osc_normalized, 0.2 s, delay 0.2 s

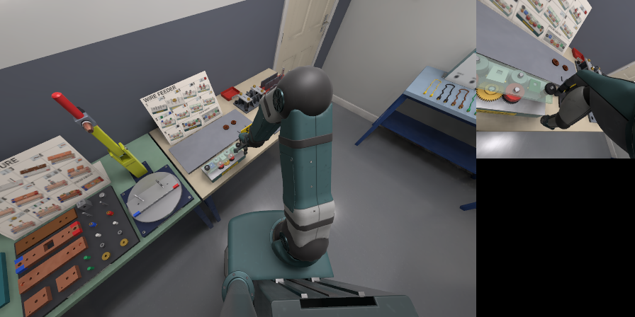R 529 128 98, -1 -1 -100, 97 24 -1, 34, tips 15 14 124, 15 83 126, 6 44 74. Base. Head -2 57. Camera 11 170 804, 54 -1 -84, -3 -100 0

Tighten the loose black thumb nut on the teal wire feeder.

[-0.003, 0.128, 0.000, 0.002, -0.004, 0.068, 0.34, 0.000, 0.000, 0.000, 0.000, 0.008, 0.006, 0.000, 0.000, 0.000, 0.000, 0.000, 0.000, 0.000, 0.000]
